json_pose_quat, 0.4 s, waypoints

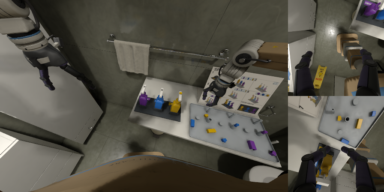R 410 -396 200, -2 0 -100, -100 -8 2, 28, tips 0 -23 146, 0 22 147. L 342 256 426, 0 0 -100, 0 -100 0, 126, tips 0 75 146, 0 -74 147. Base. Camera 91 -4 686, 61 -2 -79, -3 -100 0
{"right": {"position": [0.410, -0.396, 0.200], "rotation": [0.007, 0.734, -0.680, -0.005], "gripper": 0.028, "thumb": [0.000, -0.023, 0.146], "index": [0.000, 0.022, 0.147]}, "left": {"position": [0.342, 0.256, 0.426], "rotation": [0.000, -1.000, 0.000, 0.001], "gripper": 0.126, "thumb": [0.000, 0.075, 0.146], "index": [0.000, -0.074, 0.147]}, "base": [0.000, 0.000, 0.000]}

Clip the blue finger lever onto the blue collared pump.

{"right": {"position": [0.367, -0.498, 0.155], "rotation": [0.004, 0.398, -0.917, 0.001], "index": [0.000, 0.021, 0.147]}, "left": {"position": [0.342, 0.255, 0.426], "rotation": [0.001, -1.000, 0.000, 0.000]}, "base": [0.000, 0.000, -0.001]}
